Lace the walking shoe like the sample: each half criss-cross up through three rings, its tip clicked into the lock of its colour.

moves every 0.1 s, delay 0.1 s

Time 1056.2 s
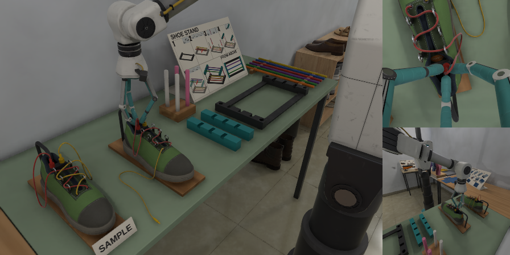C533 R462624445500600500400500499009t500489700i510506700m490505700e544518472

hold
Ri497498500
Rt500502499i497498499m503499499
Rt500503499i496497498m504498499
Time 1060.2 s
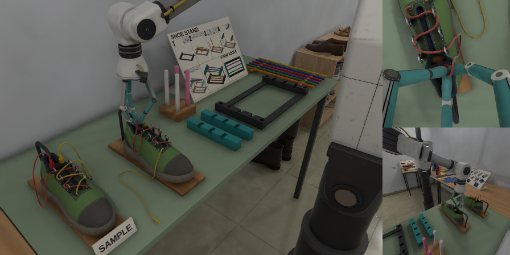C533 R463625445500600500400500499000t500496699i507504699m494504698e544519472

R501503498
hold
hold
hold
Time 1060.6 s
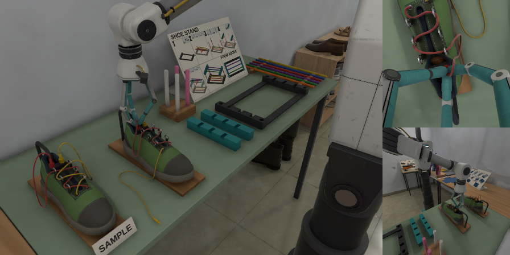C533 R463625444500600500400500499000t500496698i507504699m495504698e544519472

R500502499
R500503500
hold
R500504500
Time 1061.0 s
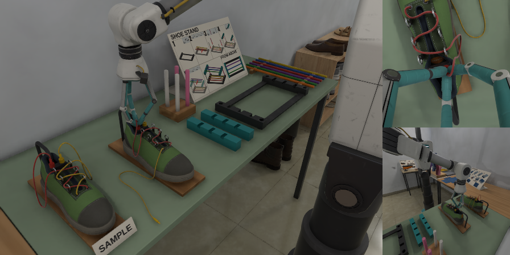C533 R463625444500600500400500499000t500496698i507504699m495504698e544519472

hold
R500504499
hold
R500503498
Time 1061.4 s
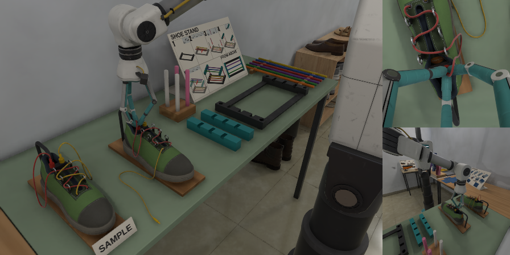C533 R463626445500600500400500499000t500496698i507504699m495504698e544520472

R500503499
hold
hold
hold
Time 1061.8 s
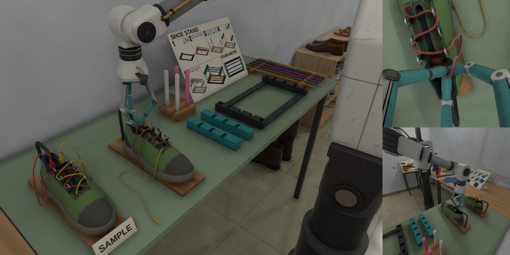C533 R462626445500600500400500499000t500495699i507504699m495504698e544520472

R500501498
R500500498
hold
R500499499
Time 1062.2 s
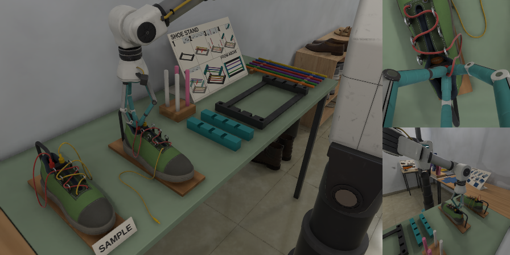C533 R463626445500600500400500499000t500495699i507504699m494504698e544520472

hold
R500498499
hold
R500498499
hold
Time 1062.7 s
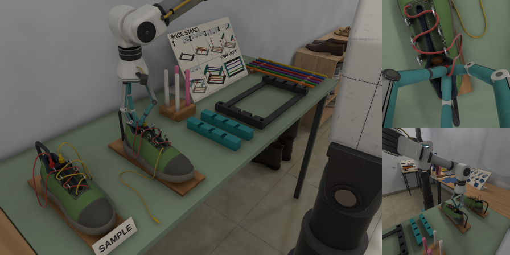C533 R463626445500600500400500499000t500495699i507504699m494504698e544520472

hold
R500498499
hold
hold
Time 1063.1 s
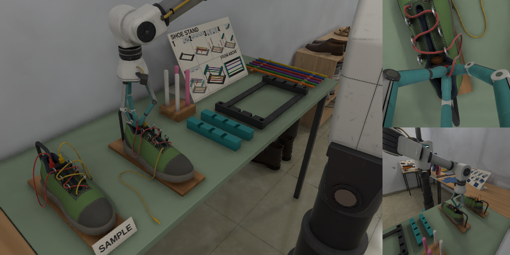C533 R463626445500600500400500499000t500495699i507504699m495504698e544520472

hold
R500497498
hold
R500496498
hold
R500496498
hold
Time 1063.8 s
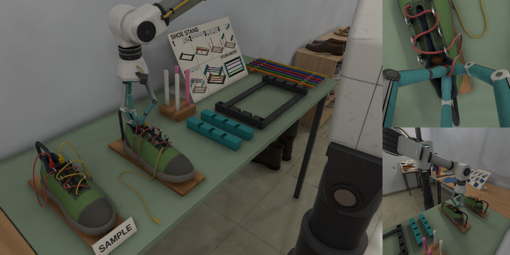C533 R463626445500600500400500499000t500495699i507504699m494504698e544520472

hold
hold
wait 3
R500495498
hold
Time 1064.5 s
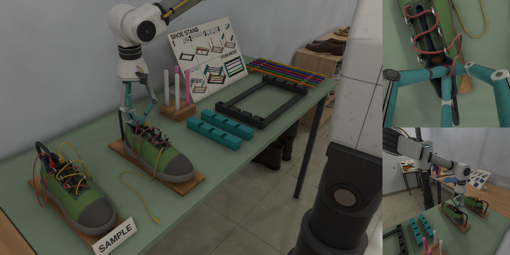C533 R462626445500600500400500499000t500495699i507504699m494504698e544520472

hold
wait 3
R500496498
hold
R500495498
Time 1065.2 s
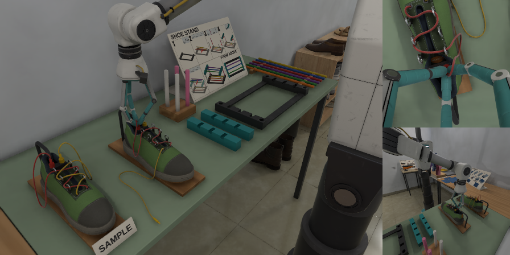C533 R462625445500600500400500499000t500495699i507504699m494504698e544519472

hold
hold
R501496498
hold
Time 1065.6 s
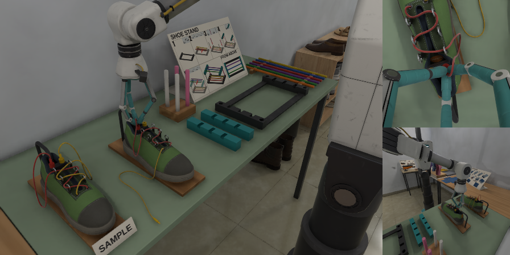C533 R462624445500600500400500499000t500495699i507504699m494504698e544519472

R501498499
hold
hold
hold
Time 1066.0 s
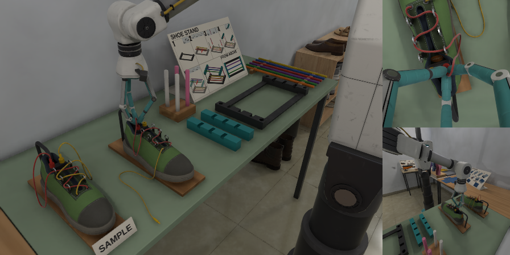C533 R462624445500600500400500499000t500496699i507504699m494504698e544519472

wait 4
R501501499
hold
hold
hold
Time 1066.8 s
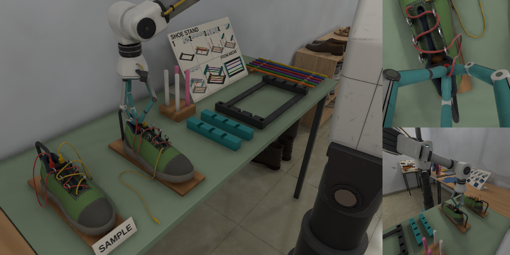C533 R463624445500600500400500499000t500496699i507504699m494504698e544519472

hold
R500498499
R500497499
R500496498
R500496498
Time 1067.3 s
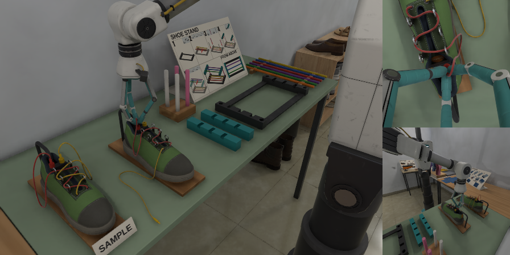C533 R463624445500600500400500499000t500496699i507504699m494504698e544519472

R500496498
hold
hold
hold
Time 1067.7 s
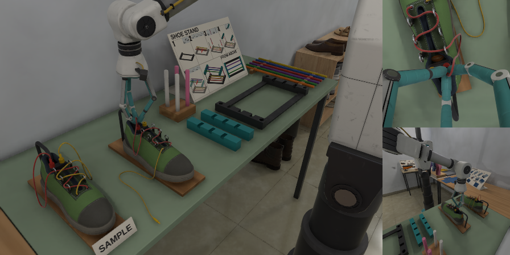C533 R462623445500600500400500499000t500496699i507504699m494504698e545518472

hold
R501500499
hold
R501501499
R500501499
R500501499
R500501499
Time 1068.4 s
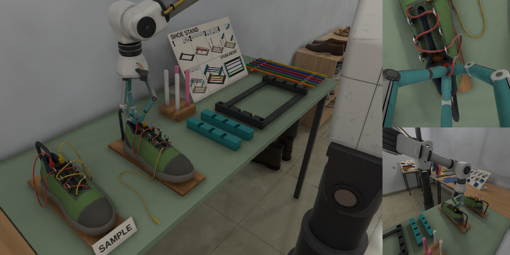C533 R463624445500600500400500499000t500496699i507504699m494504698e545519472

R500501499
R500501499
R500501498
R500502498
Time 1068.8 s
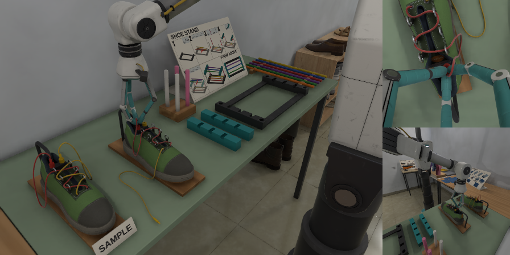C533 R463624445500600500400500499000t500496699i507504699m494504698e544519472

Rt500501500i493495498m505497499
R500502499i490493497m507495499
R500502499t500502500i486491495m510493498
R500503499t500506499i485491494m513493497
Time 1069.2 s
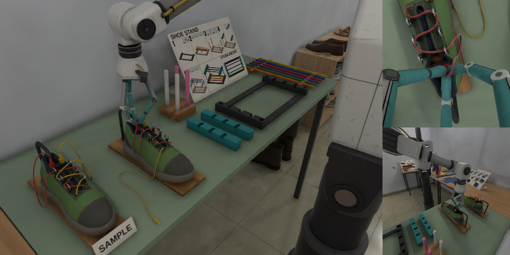C533 R462625445500600500400500499001t500494699i507504699m494504699e544519472

Rt500510497i483491492m516493494
Rt500514495i482492492m518495492
hold
hold
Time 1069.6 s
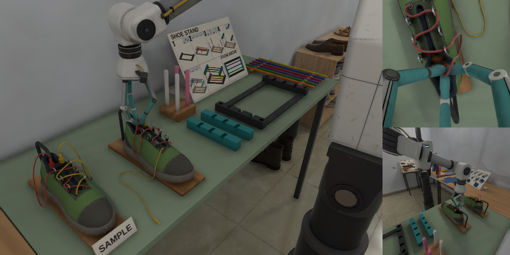C533 R462625445500600500400500499001t500492700i506502699m494501700e544520472

Rt500505498i495498498m506499497
Rt500507496i493497496m508499495
Rt500509496i490496495m510498495
Rt500511495i487493494m513496494
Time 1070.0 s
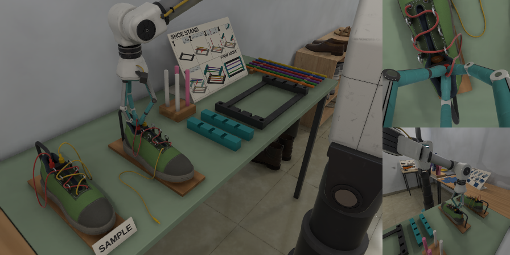C533 R462625445500600500400500499001t500494699i507504699m494504699e544520472

Rt500512496i484491493m516493494
Ri485490494m515493495
hold
R500501498
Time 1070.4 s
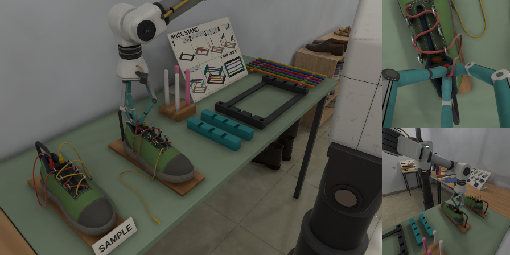C533 R463625445500600500400500499000t500496698i506505698m494504698e544520472

R500502498
hold
R501503498
hold
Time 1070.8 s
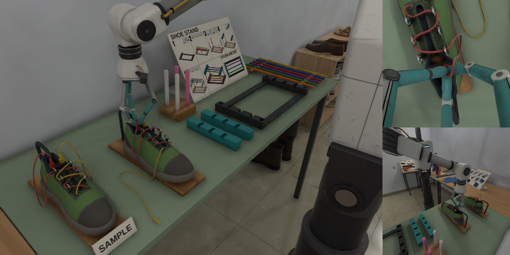C533 R462625445500600500400500499000t500496698i507505699m495504698e544520472

R501503499
R501504499
hold
hold
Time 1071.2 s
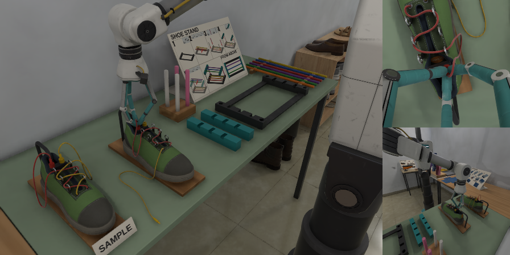C533 R463626445500600500400500499000t500496698i507505699m495504698e544520472

hold
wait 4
R500502498
R500503498
hold
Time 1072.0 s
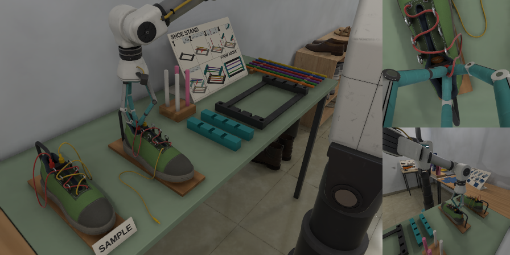C533 R463626445500600500400500499000t500496698i507504699m495504698e544520472

R501504498
R501503498
hold
hold
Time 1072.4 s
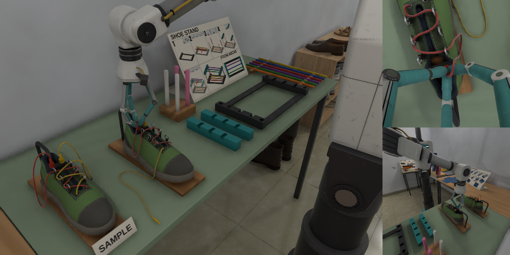C533 R463627445500600500400500499000t500496698i507504699m495504698e544521472

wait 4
R500503498
R500504497
hold
R501505497
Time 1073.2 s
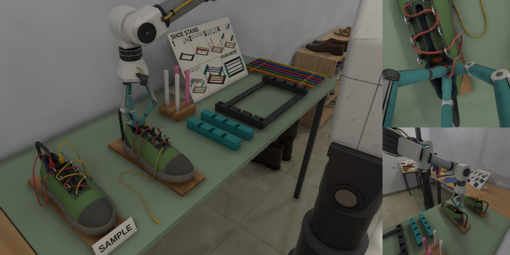C533 R462627445500600500400500499000t500496698i507504699m495504698e544521472

Rt500501500i494496498m503497499
R501506498t500501501i491494498m505495499
Rt500502501i487492496m507493498
Rt500506500i485492495m510492498
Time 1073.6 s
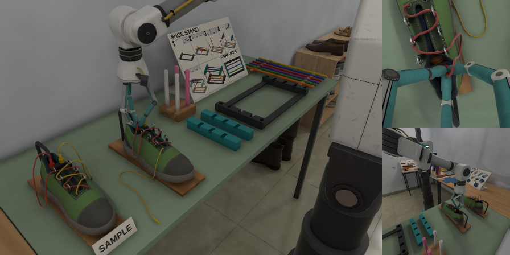C533 R462627445499600500400499499001t500494699i507504699m494503698e544521472

R500500499500500500500t500509498i483491493m512492496
Rt500511496i482492492m515492495
hold
hold
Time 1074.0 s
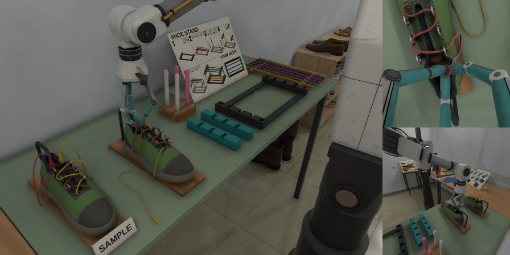C533 R462626445499600500400499499000t500493701i507503700m494501699e544521472

hold
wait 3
R500500498
hold
hold
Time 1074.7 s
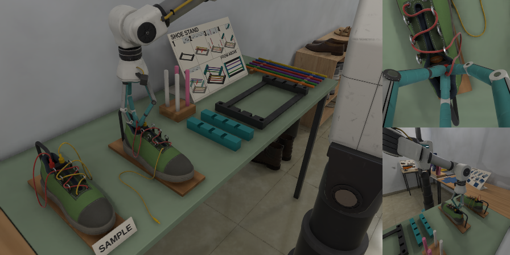C533 R462626445499600500400499499000t500493700i507503700m495501700e544521472

R501499498
hold
R500498498
hold
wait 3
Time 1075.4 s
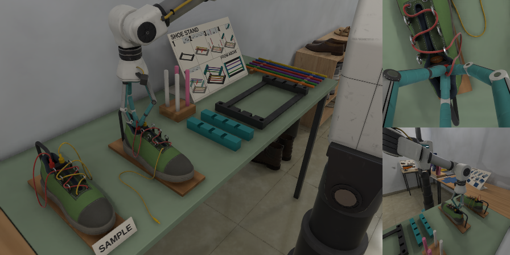C533 R462626445499600500400499499000t500494700i506503700m494502700e544521472

hold
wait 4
R500498498
R500497498
hold
